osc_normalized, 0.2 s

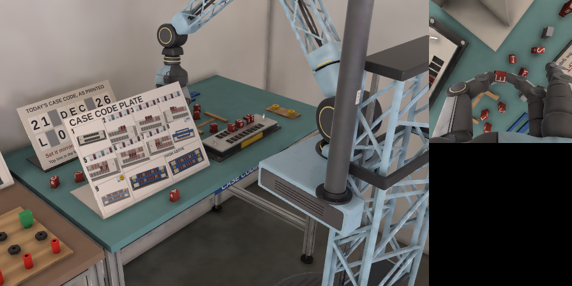R 690 164 109, -13 16 -98, 77 64 1, 19, tips 0 -23 175, 30 100 175, 0 19 178, -30 98 175. Base. Camera -608 1047 830, 67 -56 -48, -64 -77 0

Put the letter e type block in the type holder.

[-0.105, -0.305, 0.022, 0.007, -0.003, -0.175, 0.95, 0.000, 0.000, 0.000, 0.000, 0.000, 0.000, 0.000, 0.000, 0.000, 0.000, -0.011, 0.003, 0.000, 0.000, 0.000]
